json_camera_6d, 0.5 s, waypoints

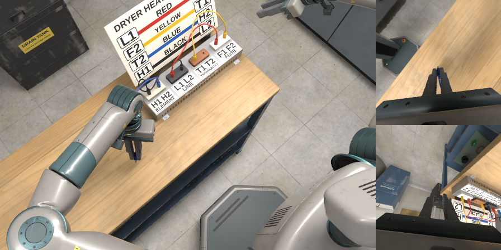R 260 -397 1072, -56 -3 83, -49 82 -30, 27. L -163 94 968, -4 58 81, -100 -7 0, 11. Base. Camera 1008, 0 -34 -94
{"right": {"position": [0.260, -0.397, 1.072], "rotation": [0.667, 0.572, 0.478, -0.487, 0.820, -0.302], "gripper": 0.027}, "left": {"position": [-0.163, 0.094, 0.968], "rotation": [-0.062, 0.811, -0.582, -0.997, -0.074, 0.004], "gripper": 0.011}, "base": [0.000, 0.000, 0.000]}

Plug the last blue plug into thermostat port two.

{"right": {"position": [0.261, -0.397, 1.072], "rotation": [0.667, 0.572, 0.478, -0.487, 0.820, -0.302], "gripper": 0.027}, "left": {"position": [-0.098, -0.075, 0.858], "rotation": [0.160, 0.957, -0.240, -0.981, 0.126, -0.149], "gripper": 0.000}, "base": [0.000, 0.000, 0.000]}
